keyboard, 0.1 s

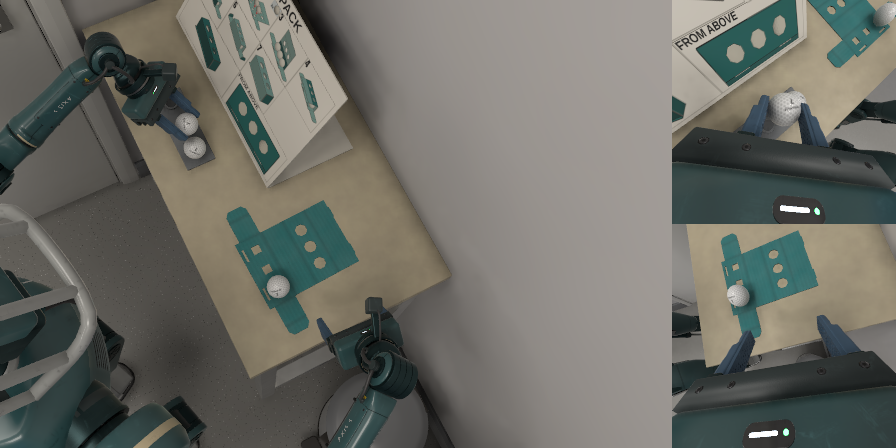R 135 1391 255, -26 77 58, 92 1 40, 88. L -168 1400 617, 60 76 -26, -39 -1 -92, 41. Base. Camera 1478, 8 95 29, 100 -8 0

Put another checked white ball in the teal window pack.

L> d11 r7 s18 e1 x6
